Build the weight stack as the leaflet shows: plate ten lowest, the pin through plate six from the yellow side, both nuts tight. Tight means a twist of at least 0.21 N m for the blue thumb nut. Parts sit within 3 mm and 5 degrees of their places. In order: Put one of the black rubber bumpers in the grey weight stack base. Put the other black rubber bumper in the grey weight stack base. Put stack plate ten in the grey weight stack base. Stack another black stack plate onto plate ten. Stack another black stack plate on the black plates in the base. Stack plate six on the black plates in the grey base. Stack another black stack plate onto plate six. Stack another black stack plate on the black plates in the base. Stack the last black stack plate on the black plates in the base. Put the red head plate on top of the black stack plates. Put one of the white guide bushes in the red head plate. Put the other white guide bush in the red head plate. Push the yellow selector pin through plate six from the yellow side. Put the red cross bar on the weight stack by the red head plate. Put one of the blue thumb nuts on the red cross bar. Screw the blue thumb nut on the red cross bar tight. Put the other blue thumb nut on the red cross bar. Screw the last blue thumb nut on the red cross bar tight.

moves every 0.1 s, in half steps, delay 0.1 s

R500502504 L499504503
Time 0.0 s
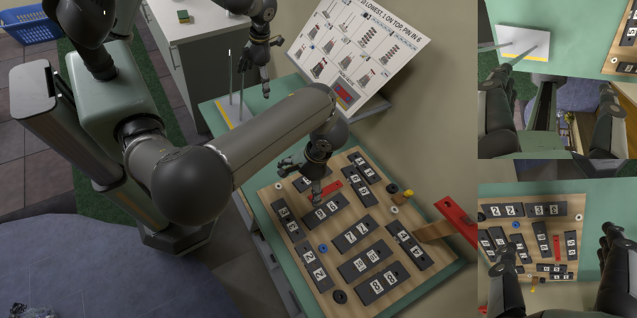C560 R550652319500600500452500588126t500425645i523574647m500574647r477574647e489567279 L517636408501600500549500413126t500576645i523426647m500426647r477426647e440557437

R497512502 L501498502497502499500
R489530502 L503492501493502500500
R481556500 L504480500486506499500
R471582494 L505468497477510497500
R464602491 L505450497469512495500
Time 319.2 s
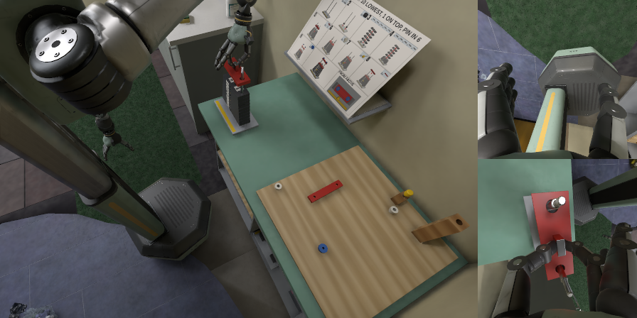C560 R501647444488595473411477461000t500494641i523589640m500510645r477578645e489552401 L324790424495598480588514545126t500576645i523426647m500426647r477426647e341645440

hold
hold
R502522503496500500500
R499522503
hold
R500522504497500502500
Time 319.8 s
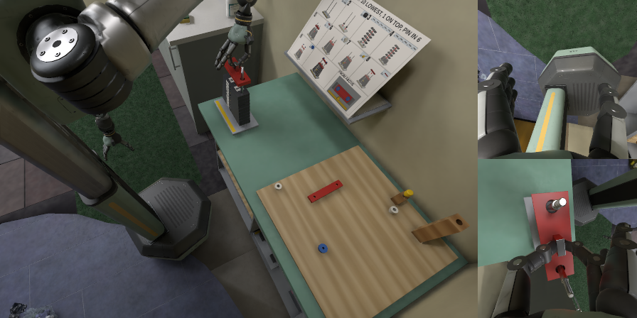C560 R501647444488595472411477461000t500494641i523589640m500510645r477578645e489551401 L324790424495598480588514545126t500576645i523426647m500426647r477426647e341645440

hold
hold
R503520505497500502500
R504520507495500503500
hold
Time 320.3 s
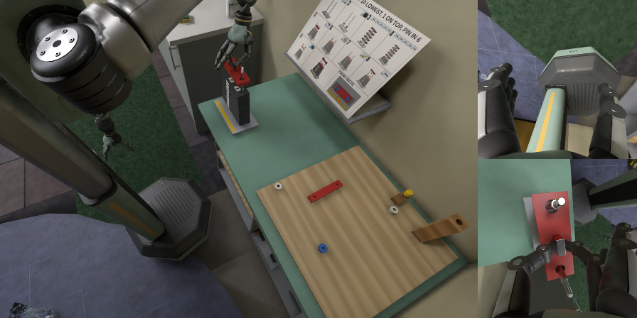C560 R501647444487595471411477461000t500494641i523589640m500510645r477578645e488552402 L324789424495598480588514545126t500576645i523426647m500426647r477426647e341645440

hold
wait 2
R503518505
R503518505
hold
hold
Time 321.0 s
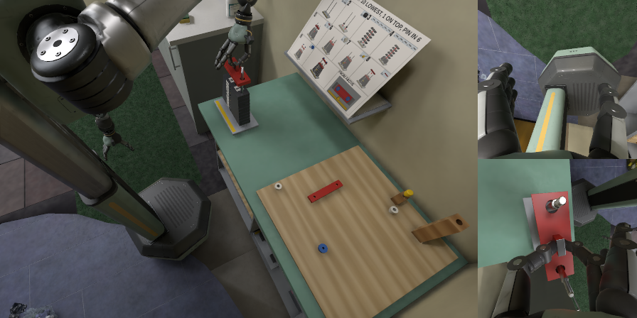C560 R501647444487595471411476461000t500494641i523589640m500510645r477578645e487552402 L324789424495598480588514545126t500576645i523426647m500426647r477426647e341645440

R502518503496500505500
R503516505e514484489
Re516484488
hold
R500516504
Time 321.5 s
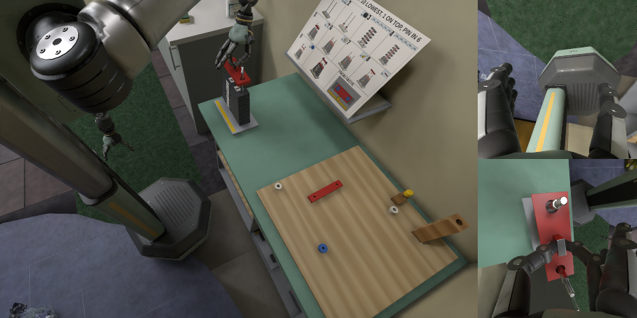C560 R501647444486594470411475462000t500494641i523589640m500511645r477578645e487553403 L324789424495598480588514545126t500576645i523426647m500426647r477426647e342645439

hold
R503518505
R504526507495500503500t500516492
R504536507
R501538506
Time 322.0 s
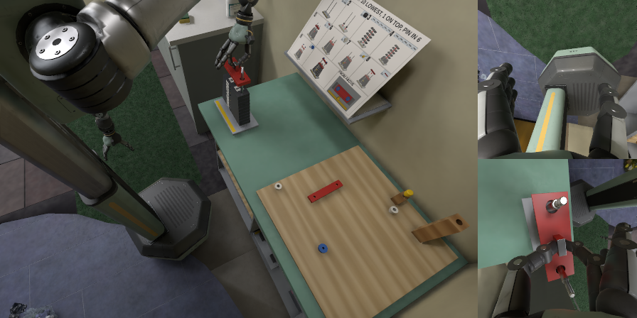C560 R501647445486594470411474462000t500495641i523589640m500511645r477578645e485554404 L324789424495598481588514545126t500576645i523426647m500426647r477426647e342645439

hold
hold
hold
R508532502496498505500
R511530503495498508500
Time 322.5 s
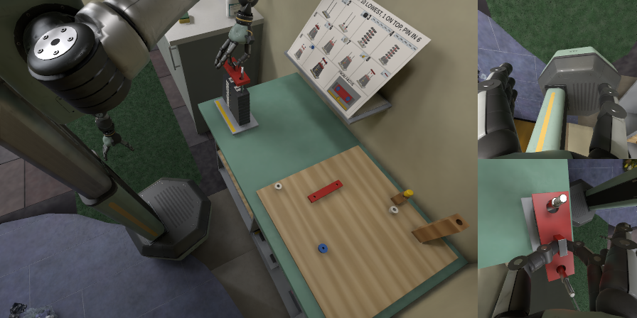C560 R501647445485594469412473461000t500496641i523589640m500512645r477578645e485555404 L324790424495598481588514545126t500576645i523426647m500426647r477426647e342645438

R509528504
hold
hold
R499528503496500500500
R498526504496502500500
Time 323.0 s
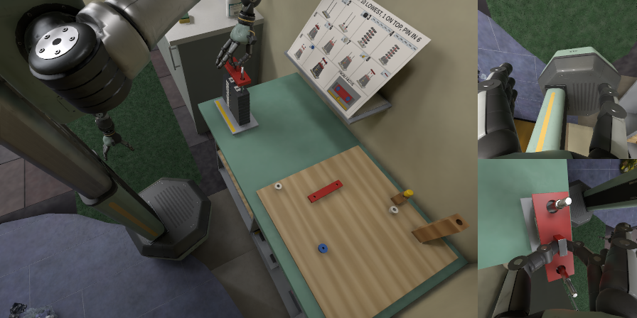C560 R502647444484594469412472462000t500496641i523589640m500512645r477578645e484555404 L324789424495598481588514545126t500576645i523426647m500426647r477426647e342645439

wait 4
R503524505
hold
hold
R503522505
hold
R503520505
hold
hold
R504520507e515502491
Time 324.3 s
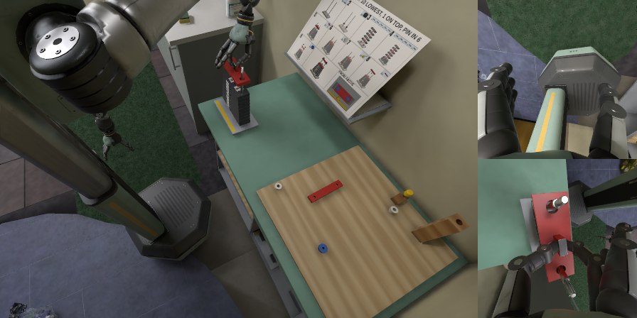C560 R501647444484594468412472462000t500496641i523589640m500512645r477578645e484555404 L324789424495598480588514545126t500576645i523426647m500426647r477426647e342645439

R504518507496500505500e513506494
hold
R504518507497500502500
hold
hold
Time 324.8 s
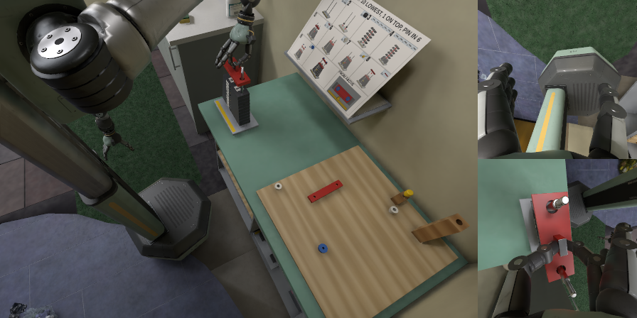C560 R502647444484593468412472462000t500496641i523589640m500512646r477578645e483558405 L324789424494598481588514545126t500576645i523426647m500426647r477426647e341645439

R504530507e515506491
R504538507498500504500e513524494
R502540508e516518492 Le489496504
R505540509495500503500e518498491
Re520494490
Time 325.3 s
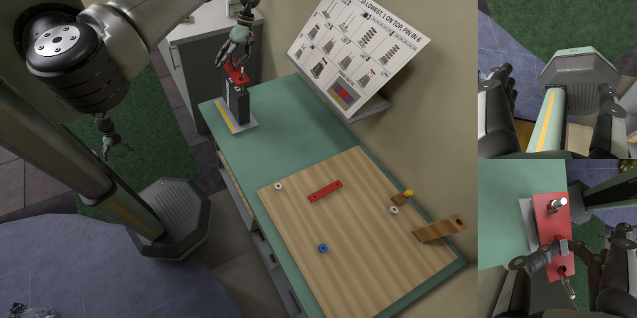C560 R501648444483593468412471463000t500497640i523589640m500513646r477578645e481561406 L324789424495598481588514545126t500576645i523426647m500426647r477426647e342645439

Le488494507
hold
hold
R508538505497498490500
R508536498501498478500
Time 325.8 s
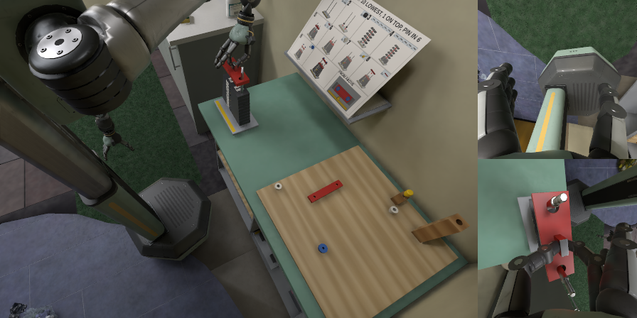C560 R501648444485594468411473463000t500498640i523589640m500514645r477578645e482560406 L324789424495598481588514545126t500576645i523426647m500426647r477426647e342645439

R498530504510498473500
R498528501514498473500
R497526502516500472500
R499526503513500478500
R500526504507500489500
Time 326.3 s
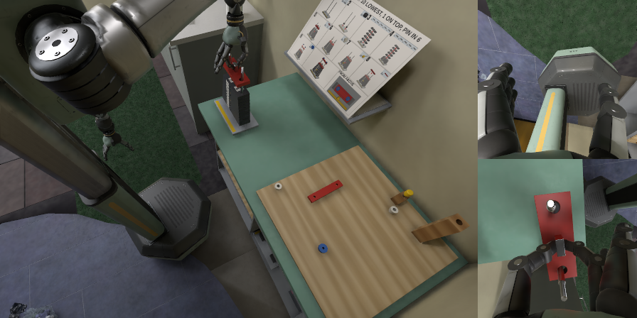C560 R500647443507597479408498461000t500493642i523589640m500511644r477578645e496551396 L324789424495598481588514545126t500576645i523426647m500426647r477426647e341645439

R503528505501500495500
hold
hold
R507528508497500499500
R509526511497500502500e502494499
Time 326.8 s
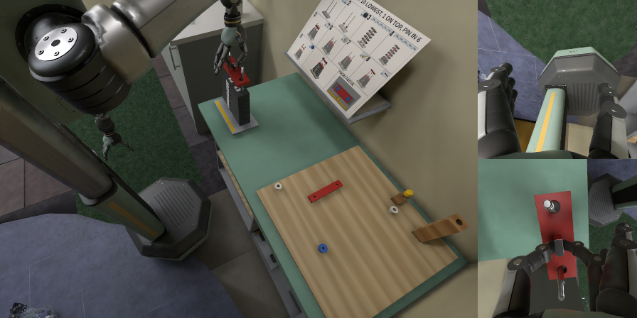C560 R500647443508597478408499461000t500493643i523589640m500511644r477578645e496551396 L324789424495598481588514545126t500576645i523426647m500426647r477426647e342645439

R510526513496500500500e502492496
Re509494492
R507526508499500498500
hold
hold
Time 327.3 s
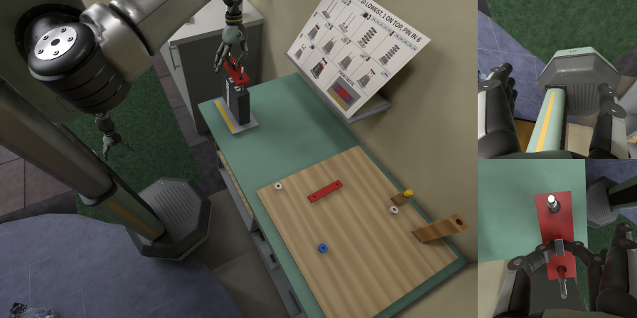C560 R501647444506597477408496461000t500493643i523589640m500511644r477578645e494551398 L324789424495598481588514545126t500576645i523426647m500426647r477426647e342645439

R508524505e519488484
R509524504500498500500e517484485
R510522505e519482481
R508522505e519488484
R506522506499500498500e519490484
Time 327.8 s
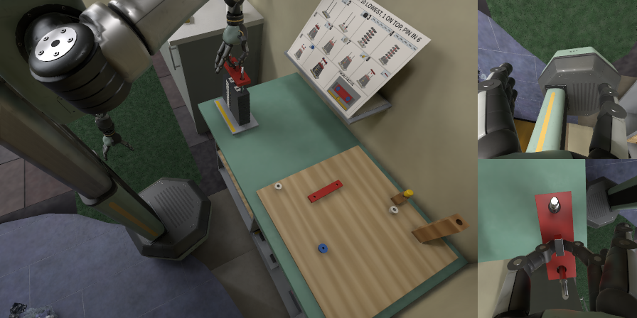C560 R501647444505597477409496460000t500493643i523589640m500510644r477578645e493550398 L324790424495598481588514545126t500576645i523426647m500426647r477426647e341645439

Re519490484
hold
hold
R507520503503498501500
R505516501508498505500
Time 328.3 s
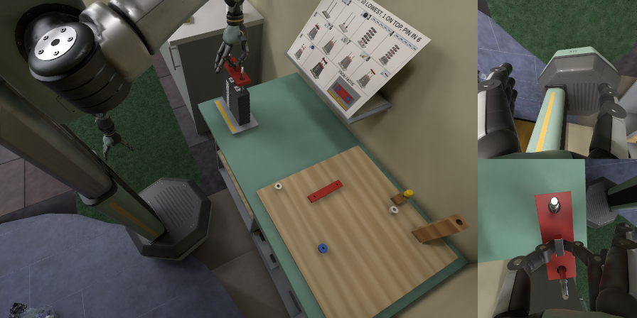C560 R501647444505597477409495459000t500493643i523589640m500510644r477578645e494550397 L324789424495598480588514545126t500576645i523426647m500426647r477426647e342645439

R505514501508498505500
R507514503t500519490m500468482
R506514506502500499500
hold
hold
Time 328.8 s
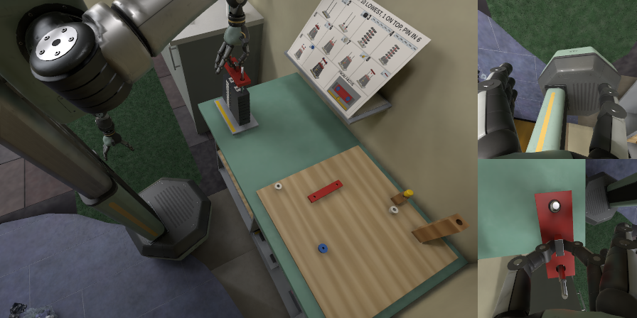C560 R501647443502598481409494459000t500493643i523589640m500510644r477578645e498549394 L324789424495598480588514545126t500576645i523426647m500426647r477426647e342645439

R504514507499500498500
R501512509496498498500
R500512512
hold
hold
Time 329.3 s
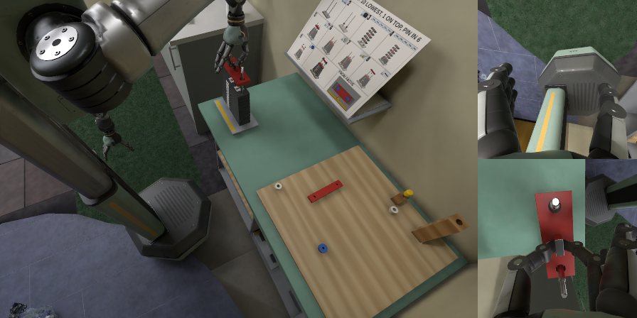C560 R501647444503598479410494458000t500493643i523589640m500510644r477578645e496549396 L324789424495598480588514545126t500576645i523426647m500426647r477426647e342645439

R505512504
hold
R504520507500500500500
R504530507
R503534505
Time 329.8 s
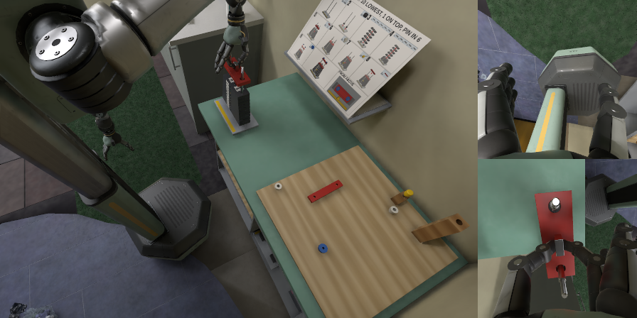C560 R501647444502598479409493458000t500493643i523589640m500510644r477578645e496550396 L324789424495598481588514545126t500576645i523426647m500426647r477426647e342645439

R506534506
hold
hold
hold
R508530505498498501500
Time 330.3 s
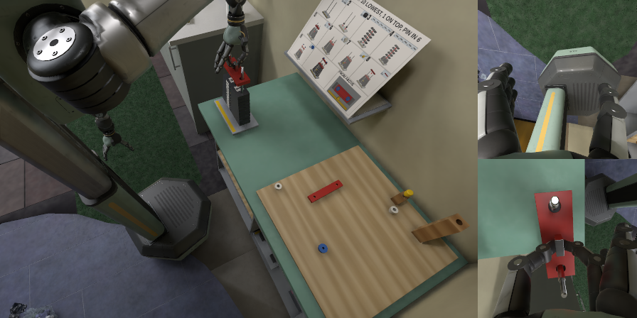C560 R501647444502598479409493458000t500493643i523589640m500510644r477578645e496550396 L324789424495598481588514545126t500576645i523426647m500426647r477426647e342645438

R509526504498498504500
hold
R508526505
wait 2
R505524504
R505524504
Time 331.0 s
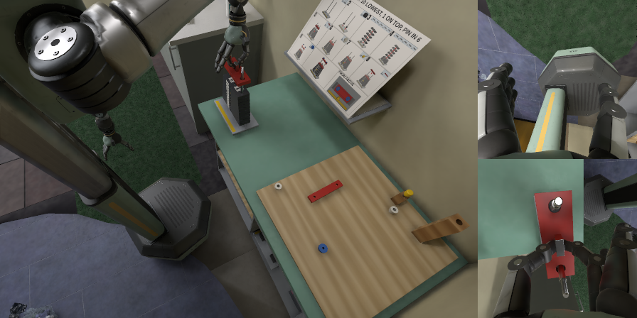C560 R501647444500598478410491458000t500493643i523589640m500510644r477578645e495550396 L324789424495598481588514545126t500576645i523426647m500426647r477426647e342645439

R505524504
hold
R505524504498500501500
hold
R505524504499500498500
hold
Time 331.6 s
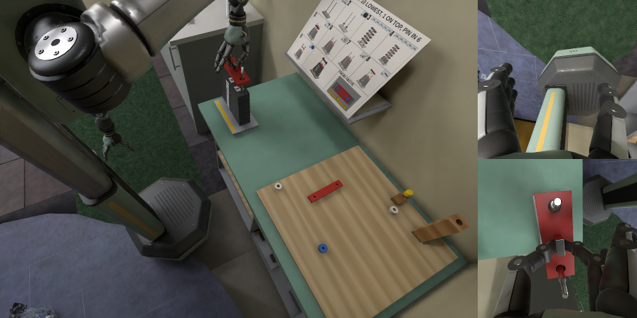C560 R501647444500598478410490458000t500493643i523589640m500510644r477578645e495550396 L324789424495598481588514545126t500576645i523426647m500426647r477426647e342645439

hold
R509522507498500501500
R510522508497500502500
R507522508497500502500
hold
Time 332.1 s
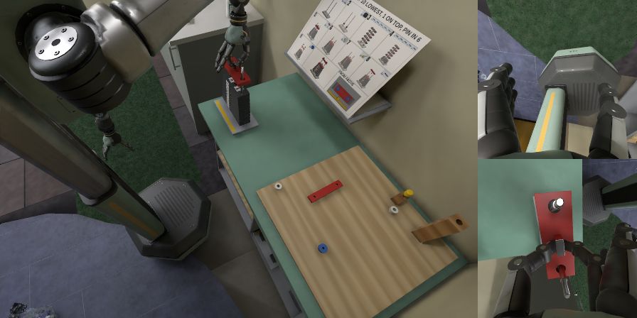C560 R501647444498597477410489458000t500493642i523589640m500510644r477578645e494551397 L324789424495598480588514545126t500576645i523426647m500426647r477426647e342645439

hold
R502520503
R502520503498500501500
hold
hold
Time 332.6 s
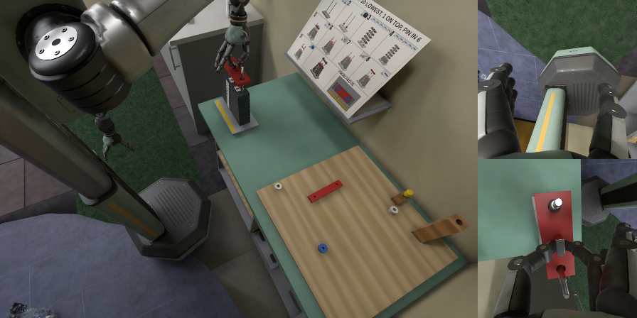C560 R501647444498597477410488458000t500494642i523589640m500510644r477578645e494551397 L324789424495598481588514545126t500576645i523426647m500426647r477426647e342645439

hold
R504518507497500499500
R504518507497500502500
R502518508
hold
hold
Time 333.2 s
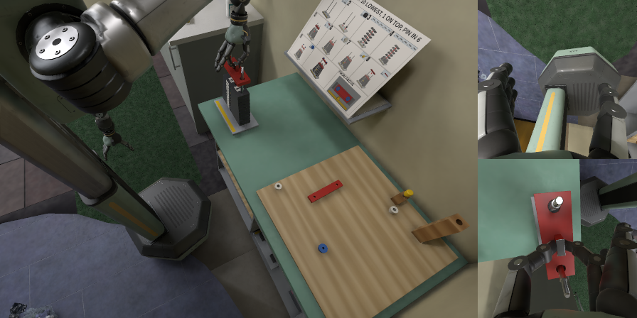C560 R501647444497597476410487459000t500494642i523589640m500511644r477578645e493552398 L324789424495598480588514545126t500576645i523426647m500426647r477426647e342645439

hold
R505528504498500501500
R506538506
hold
R505538504
hold
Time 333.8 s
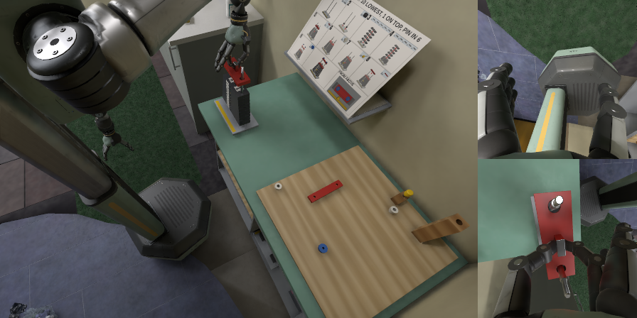C560 R501647444497597476410487459000t500494642i523589640m500511644r477578645e493553399 L324789424495598481588514545126t500576645i523426647m500426647r477426647e342645438

R506538506
R506538506498500501500
hold
hold
R504534502498498501500
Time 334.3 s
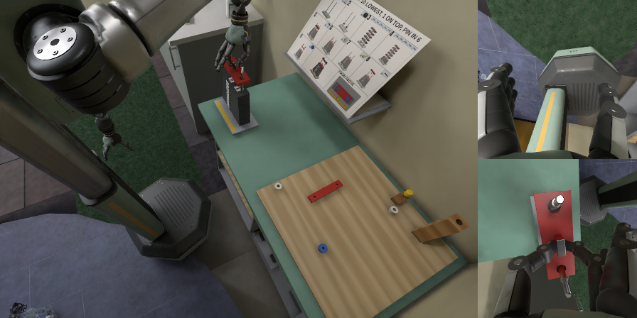C560 R501648444496597476410486459000t500495642i523589640m500511644r477578645e492553399 L324789424495598481588514545126t500576645i523426647m500426647r477426647e342645438

R505530501
R507530503498500501500
hold
R504530502
hold
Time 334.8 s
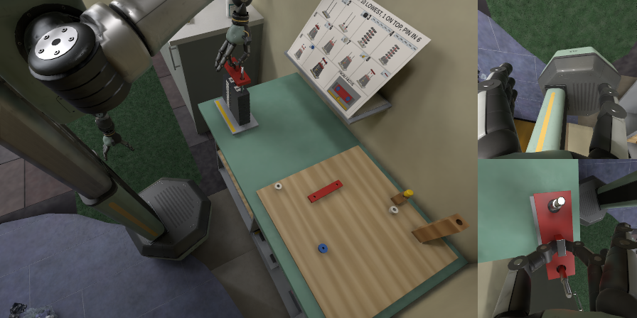C560 R501647444495597476410485459000t500495642i523589640m500511644r477578645e493553398 L324789424495598481588514545126t500576645i523426647m500426647r477426647e342645439

hold
R505528504500498504500
R507526503502498508500
R507526503501500506500
hold
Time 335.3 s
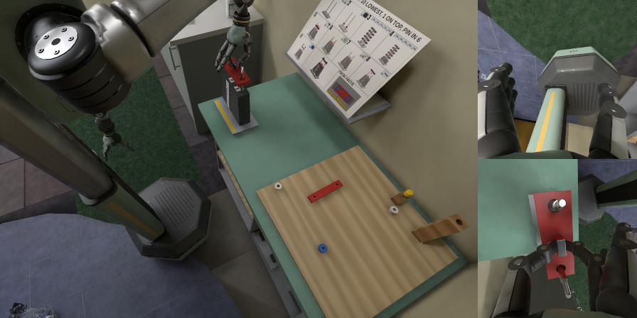C560 R502648444492597477411483459000t500495642i523589640m500511644r477578645e495552397 L324789424495598481588514545126t500576645i523426647m500426647r477426647e342645439

hold
hold
R500524507497500502500
R500524507494500501500
hold
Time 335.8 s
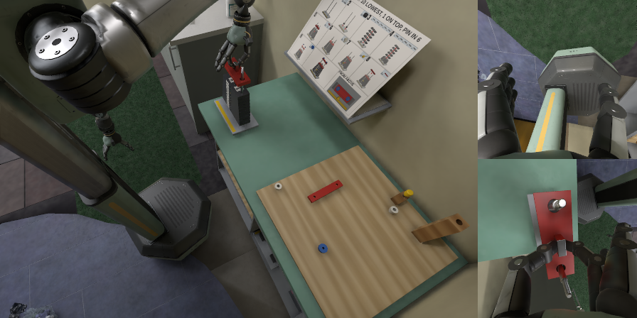C560 R501648444491597476411482459000t500495642i523589640m500511644r477578645e494553398 L324789424495598480588514545126t500576645i523426647m500426647r477426647e342645439

hold
hold
hold
R506522506498500504500
R507522508496500505500
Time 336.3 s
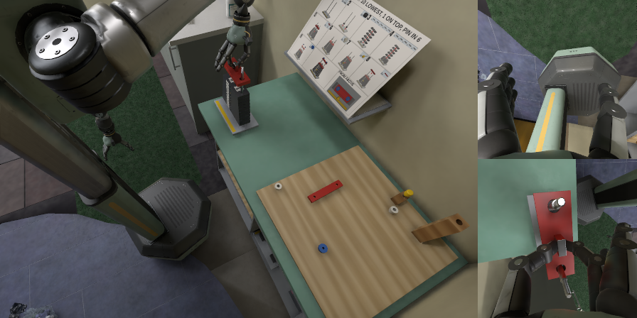C560 R501648444491597475411481459000t500495642i523589640m500511644r477578645e493553398 L324789424495598481588514545126t500576645i523426647m500426647r477426647e342645439

hold
hold
hold
hold
R503520505498500504500
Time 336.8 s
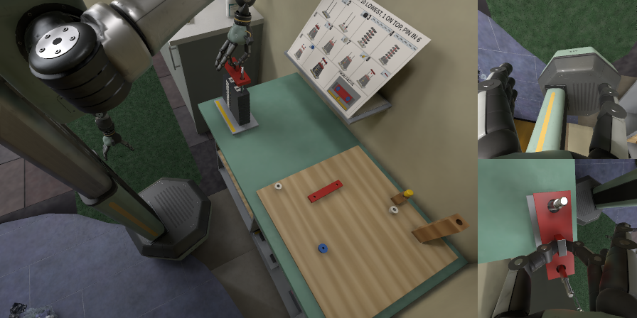C560 R502647444490596475411480459000t500495642i523589640m500511644r477578645e492554399 L324789424495598481588514545126t500576645i523426647m500426647r477426647e342645439

R503520505e520488483
Re520486483
hold
hold
hold
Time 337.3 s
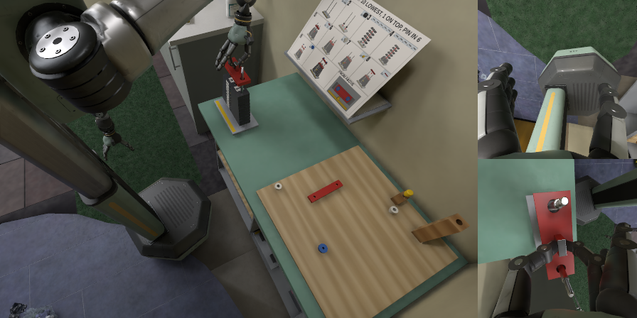C560 R502647444490596474411480460000t500495641i523589640m500511644r477578645e492554400 L324789424495598480588514545126t500576645i523426647m500426647r477426647e342645438

R503530505498500504500
R503540505
R503542505
hold
hold
R505540504
